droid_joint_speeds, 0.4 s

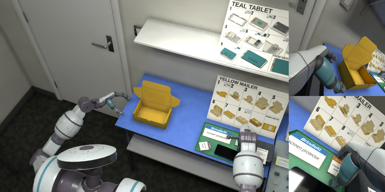R joints 77 80 -39 93 74 -57 15, 747 -632 827, 1 0 -100, 100 -6 1, 86, tips 21 4 153, 30 111 154, 6 110 154. L joints 59 39 -15 112 74 -52 51, 754 123 870, 0 -91 -42, -100 0 0, 100, tips 21 2 153, 30 -118 155, 6 -118 154. Torso joints 282. Base. Camera -277 -493 2487, 56 25 -79, 34 -94 -6

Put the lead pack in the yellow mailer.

[0.01, -0.01, 0.00, -0.01, -0.01, -0.01, -0.01, 0.41, 0.000, 0.024, 0.000, 0.000, -0.022, 0.000, 0.000, -0.020, 0.000, 0.00, 0.00, 0.00, 0.00, 0.00, 0.00, 0.00, 0.17, 0.000, 0.000, 0.000, 0.000, 0.000, 0.000, 0.000, 0.000, 0.000, 0.000, 0.000, 0.000, 0.000]
